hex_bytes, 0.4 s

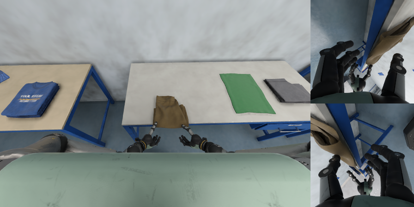R 204 764 204, -55 63 55, 1 67 -75, 63, tips 0 -68 146, 23 29 147, 0 13 147, -23 20 146. L 7 760 205, 54 62 57, -1 -67 74, 84, tips 0 88 138, 23 -30 147, 0 -14 146, -23 -20 147. Base. Head 0 58. Camera 1564, 0 85 53, 100 0 0

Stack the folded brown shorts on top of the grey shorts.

8257DB8458167FF7F367A8007877D38008008008008008008008008008178218487EB80180F569800814801800800800800800800800800800800800800800800
